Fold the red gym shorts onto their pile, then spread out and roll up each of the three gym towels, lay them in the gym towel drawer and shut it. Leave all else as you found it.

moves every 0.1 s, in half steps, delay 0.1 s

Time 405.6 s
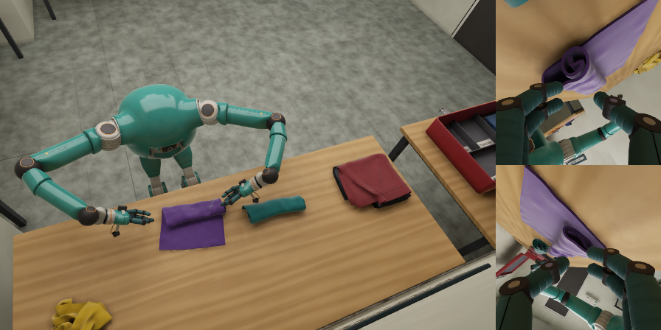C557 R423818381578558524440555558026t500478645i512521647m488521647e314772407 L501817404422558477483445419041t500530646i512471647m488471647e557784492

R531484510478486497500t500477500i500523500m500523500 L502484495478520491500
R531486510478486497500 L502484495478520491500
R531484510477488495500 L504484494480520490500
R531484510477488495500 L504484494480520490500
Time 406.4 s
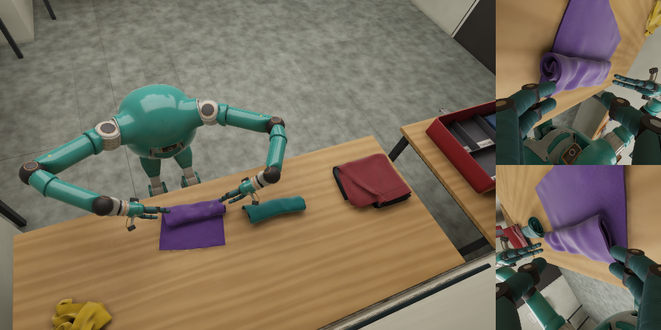C557 R434812385576562519436576507077t500452646i512546647m488546647e321771402 L503811403423562481447423464054t500536646i512465646m488465647e556785487

R498500501418434479500 L500500500419566480500
R500500500418434479500m500501500e501508497 L500500500418566479500
R502502499418434479500 L500500500418566479500
R500500500419434480500 L500500500419566480500
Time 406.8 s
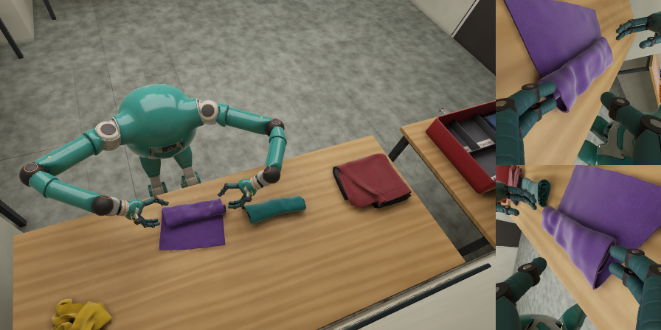C557 R434812385576562519463566435077t500452646i512546647m488546647e320774402 L502811403424562481436434540054t500536646i512465646m488465647e556789487

R498502501419434480500 L500502500419566480500
R500500500420434478500e498506501 L500500500419566480500
R500500500420434480500 L498500501419566480500e499520496
R500498500419434480500 L500500500418566479500
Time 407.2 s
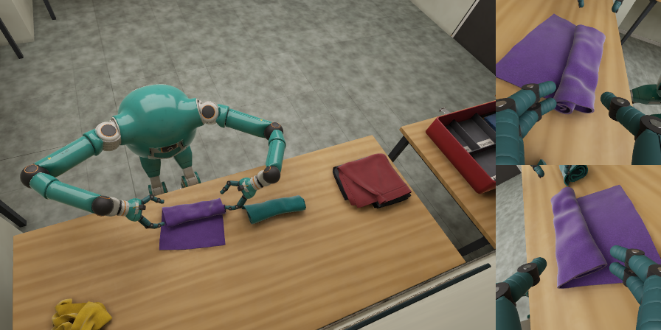C557 R434812384576562519512515402077t500452646i512546647m488547647e320776401 L502811403423562481465484592054t500536646i512465646m488465647e555794486

R500498500418434479500 L500500500418566479500
R500502500420434478500 L500502500420564480500
R500500500418434479500 L502500499419566480500
R500500500419434480500 L500500500418566479500e495522491
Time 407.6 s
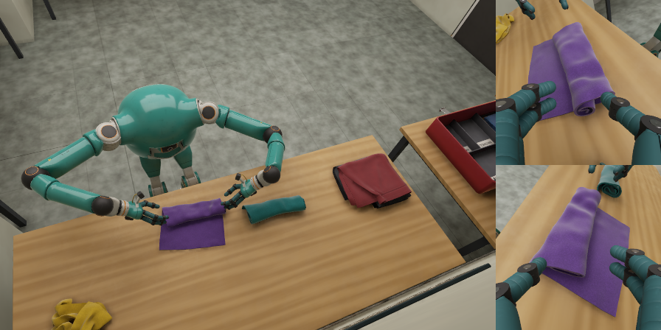C557 R434812384577561519554455429077t500452646i512546647m488547647e320778401 L502811403424562481514545588054t500536646i512465646m488465647e555799485

R500500500419434480500 L500500500418566479500
R500500500418434479500 L500500500418566479500
R500502500418434479500 L500500500419566480500
R500500500419434480500e501510497 L499500498420566480500e492522490
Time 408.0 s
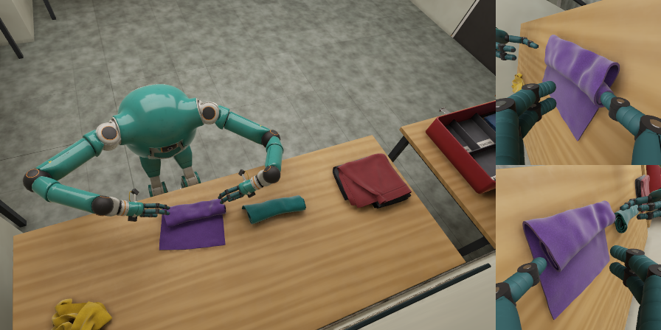C557 R435812384577561519563422500077t500452646i512546647m488547647e320782400 L503811403424561481555578530054t500536646i512465646m488465647e553805483

R500500500419434480500 L499500498418566479500
R500500500418434479500 L498500501418566479500
R500502500420434478500 L498500501418566479500
R500500500418434479500e503516497 L500500500418566479500
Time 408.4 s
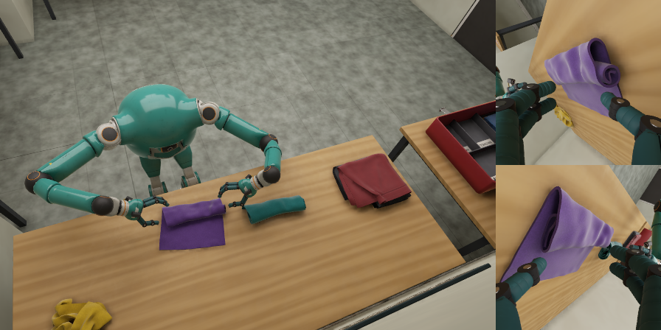C557 R435812384577561519533437570077t500452646i512546647m488547647e320785400 L503812403423561481562563454054t500536646i512465646m488465647e551810480

R502502499423438481500 L499502498423562481500e492516490
R510510503444456486500 L494510496446546486500
R519520506469476492500 L490516491469526492500
R524532508482486496500 L490526489482516496500
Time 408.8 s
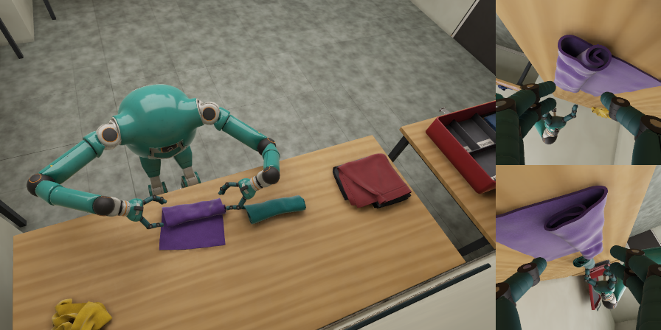C557 R436813385577561519494477597077t500452646i512546647m488547647e321788399 L502813402423562482540523411054t500536646i512465646m488465647e549814478

R524530508482488496500 L490524489482516496500
R524528508482488496500 L488524490482516496500
R522526507483490495500 L487524488483514495500
R515524505490494497500 L492524490490508497500
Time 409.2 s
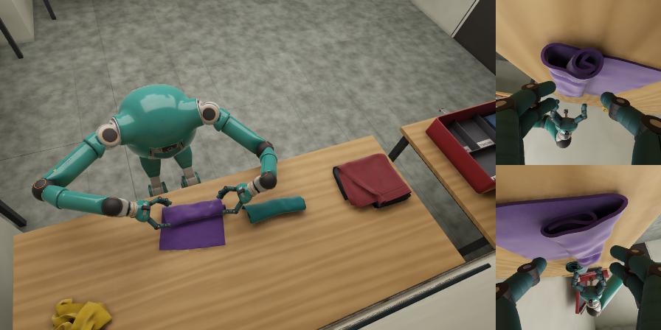C557 R441820387577562518484491598077t500452646i512546647m488547647e324793397 L499818400423561482529509405054t500536646i512465646m488465647e547818476

R507520502 L497520497
R503518501 L496520499
R503518501 L496520499
R503518501 L497522499
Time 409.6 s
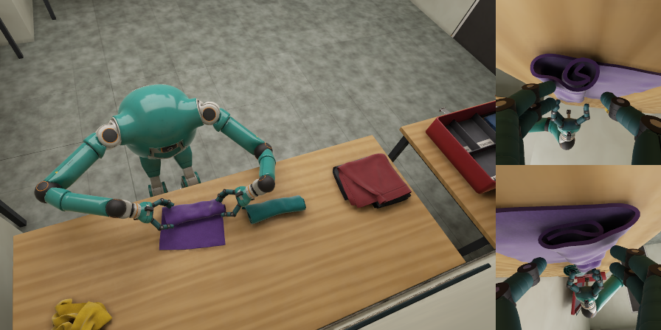C557 R443824387577561518483493598077t500452646i512546647m488547647e326796396 L498823399423561482527507404054t500536646i512465646m488465647e546821475

R503518501 L497520499
R503518501 L497520499
R503518501 L498520501
hold
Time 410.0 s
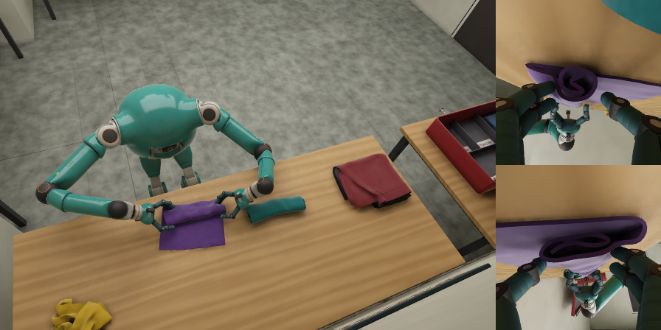C557 R444828388577561518483493598077t500452646i512546647m488547647e326798396 L498827398423561482527507404054t500536646i512465646m488465647e545823476

L500504500
Ri500501500
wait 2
Rt500504500i500497500m500496500 Lt500496500i500504500m500504500
R500502500498498501500t500512500i500489500m500489500 Lt500488500i500512500m500512500
Ri500489500m500489500 L500500500497502499500t500488500m500512500
R499500503t500511500i500489500m500488500 Lt500488500i500512500m500512500
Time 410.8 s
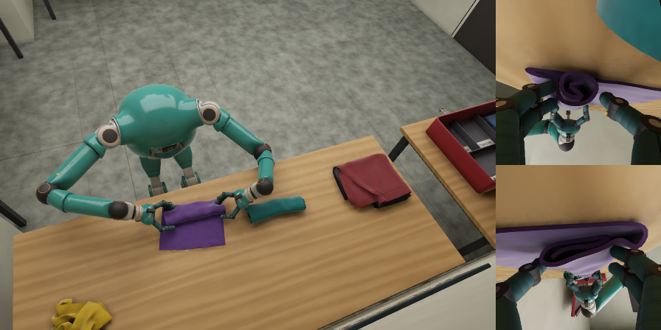C557 R444829388577562518482494598071t500456646i512544647m488544647e326798396 L498828399423561482527507404048t500533646i512467647m488468647e545824477

R499500503497498499500t500511500i500488500m500488500 L500500500498502501500t500496499i500503499m500503499
Rt500512500i500488500m500488500 Lt500485495i500511497m500511497
Rt500512500i500487500m500487500 Lt500475489i500520493m500519493
R498500501t500513500i500487500m500487500 L500502500497502499500t500472487i500523492m500522492
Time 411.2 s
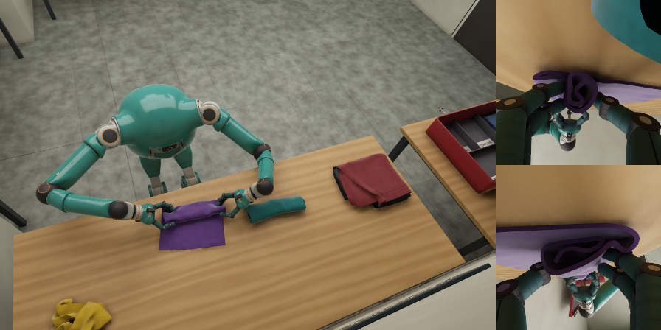C557 R443829388577562518481495598043t500470646i512531647m488529647e326798396 L498828399423561483526505404026t500521645i512477646m488479646e545824477

R498502501498498501500t500502499i500497499m500498499 Lt500480491
R498502501t500513496i500489497m500490497 L502500499t500488495i500512496m500512496
R500500500497498499500t500523490i500480493m500482493 L502500499500502500500t500494498i500507498m500508498
R498500501t500530485i500474490m500476490 Lt500498500i500504500m500504500
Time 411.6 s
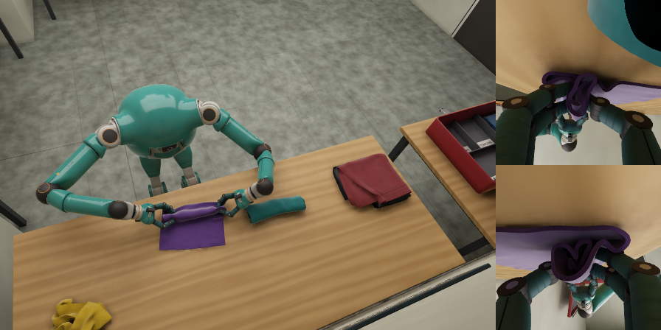C557 R443829388576562518480496598026t500479645i512523647m488520646e326798396 L498828399423561483525504403007t500510641i512485644m488486644e545824477

R499502503t500523488i500479492m500481492 L500502500497502499500t500500501i500502500m500503500
Rt500520490m500483494 Lt500501501i500501500m500502500
Rt500518491i500483493m500485494 Lt500501501i500501500m500502500
Rt500517492i500484494m500486495 L500500500t500501501m500501500
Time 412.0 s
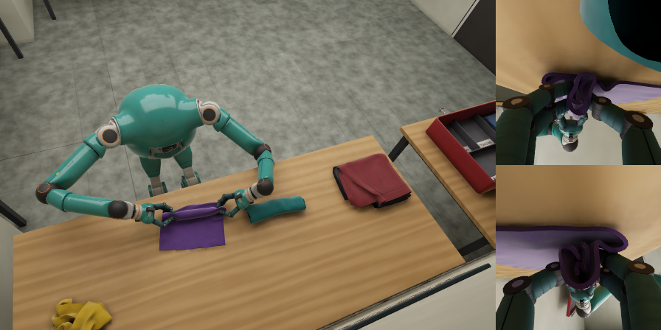C557 R443829389577561518480497598008t500488642i512516645m488512644e325798396 L498828399423561483524503403011t500513643i512484645m488485646e545824476

Rt500516493i500485495m500487495 Lt500501501i500500501
Rt500515493i500486495m500488495 Lt500501501
Rt500514494i500487495m500489496 Lm500501500
Rt500512495i500488496m500490497
R498500501t500510496i500490496m500492497 L498498501
R493492505501502497500t500510497i500491497 L493492505501502504500
R486486509503506497500t500509497i500492497m500493498 L488488507502502506500
R484482510503508497500t500508497m500494498 L484484508502502506500
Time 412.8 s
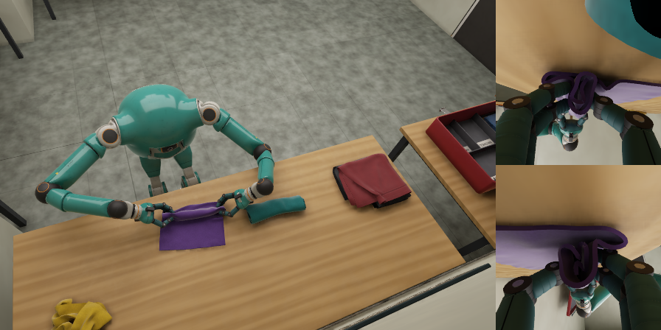C557 R442828389577561518480497598010t500487643i512516646m488513645e324798397 L497828399422561484523503403015t500516645i512483647m488485646e545824476

R482482509505510496500t500506498i500493498m500495499 L482484509505500507500
R480488509513510495500t500504499i500495499m500496499 L483488512510494509500
R479492512519510495500t500503499i500496499m500497499 L480494516515488512500
R479494514521510494500t500502499i500496499m500498499 L481494518519486512500
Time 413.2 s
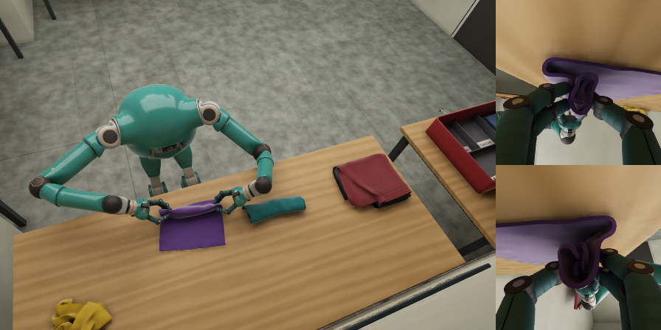C557 R438825391580558515487492599012t500486644i512517646m488514646e319794401 L493825401419557485524509403015t500516645i512483647m488484646e545825477

R478494514521510494500t500501500i500497500e472482523 L479494518520486514500
R478494514524510496500t500501500i500498500m500499500 L479494518518486515500e506508521
R479494512524512496500t500501500 L479494518518486515500
R479496512521512494500t500501500 L479492518517486513500
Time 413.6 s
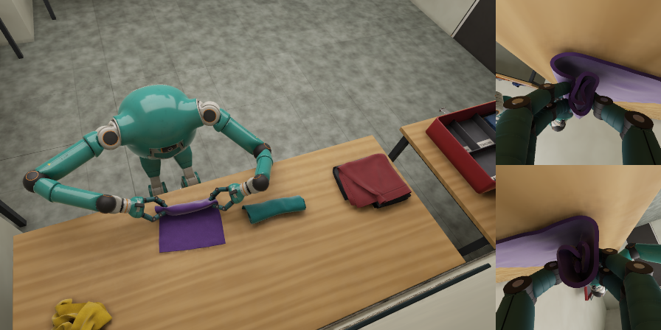C557 R434823394584552518494476597013t500485645i512517647m488514646e313791405 L489824405416551484533525409015t500516645i512483647m488485646e546827481

R481496513522510496500i500499499m500499500 L483496517519486512500
R486496509525512499500 L489496510524486513500
R493500505530512500500t500501500 L494500506527486511500
R495502504530512502500 L495502504527486511500
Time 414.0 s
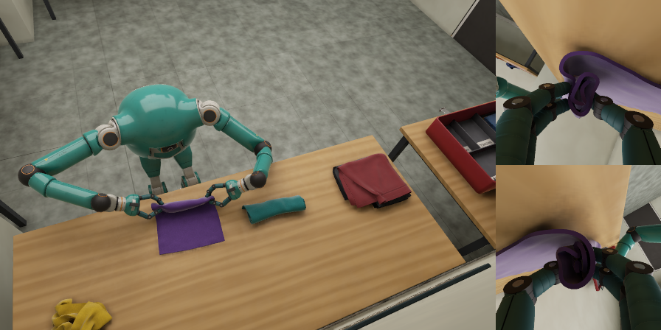C557 R430822397586547519502459591014t500484645i512517647m488514646e309788410 L485822409413546482539542418015t500516645i512483647m488485646e546829485

R495500504530512502500m500499500 L495500504527486511500
R495500504530512502500i500499500 L496500506529486511500
R494500502531514504500m500500499 L498500505529486511500
R496500501529514504500m500500499 L498500505527486511500
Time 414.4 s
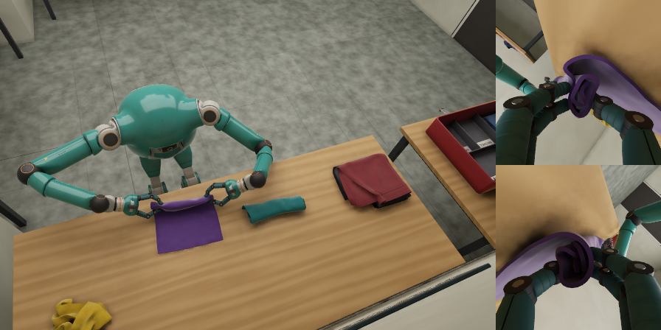C557 R429822397588543521511439579015t500484646i512517646m488514647e308788411 L484822410411543482543561434015t500516645i512483647m488485646e547829487

R497500503529512502500 L496500506527486511500
R496500506530512502500 L495500504527486511500
R495500504530514502500m500499501 L495500504527486511500e509490512
R495500504530514502500 L496500506529486509500
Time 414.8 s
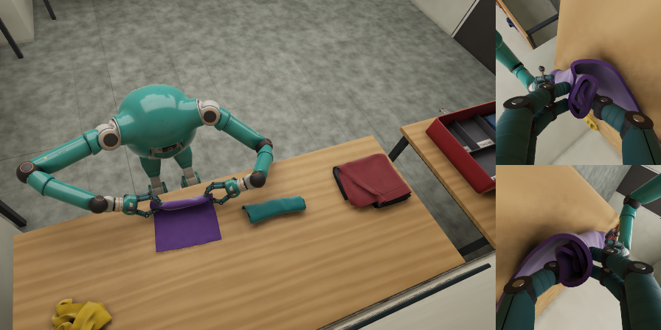C557 R428822398589540522519424562015t500484646i512517647m488515646e307787412 L483822411410539481543577453015t500516645i512483647m488485646e548829489

R495500504530512502500e492510507 L496500506529486509500
R494500502529512502500 L495500504527486511500
R496502501529512504500e493512505 L497502503527486511500
R498500501532512506500 L499502503529488511500
